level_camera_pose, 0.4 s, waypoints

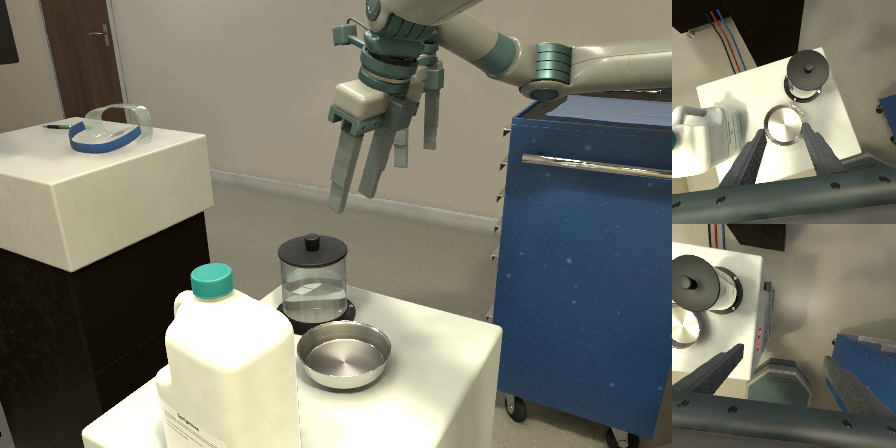R 148 297 1062, 0 100 0, 51 0 86, 128. L 16 266 738, -23 95 22, 65 -2 76, 58. Camera 566, -1 39 92, 100 3 0
R537574516500600500551500586128 L504566435477595522565498576058

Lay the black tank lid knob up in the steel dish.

L490577471465586537573500568058
